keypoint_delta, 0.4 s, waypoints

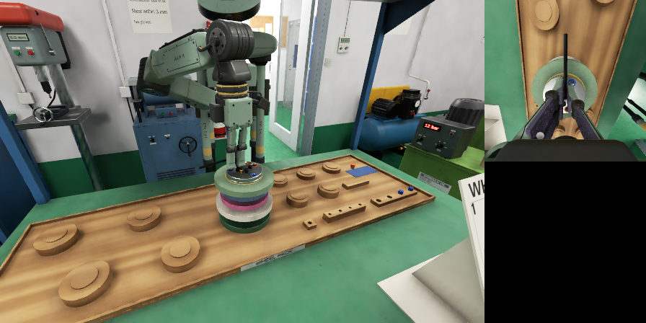R -22 232 465, 0 100 0, -45 0 89, 4. Base. Camera 418, -1 45 89, 100 1 0

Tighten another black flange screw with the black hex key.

R500504504485501501511501497
